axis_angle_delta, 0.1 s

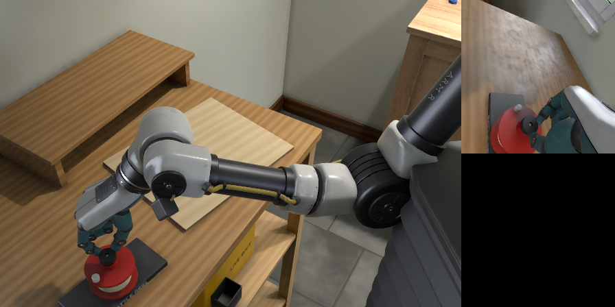R 560 -190 906, 1 -1 -100, 99 14 1, 1, tips 14 41 123, 15 68 124, 6 45 63, -10 43 56, -22 42 51. Camera 433 301 1548, -9 -73 -68, -99 12 1

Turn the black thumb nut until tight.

position: 0.1 0.4 0.0; rotation: 0.58 0.12 0.81 0.4; gripper: 0.2; thumb: 0.0 -0.2 0.0; index: 0.1 0.1 0.0; middle: 0.0 -0.1 0.0; ring: 0.0 0.0 0.0; little: 0.1 0.0 0.0
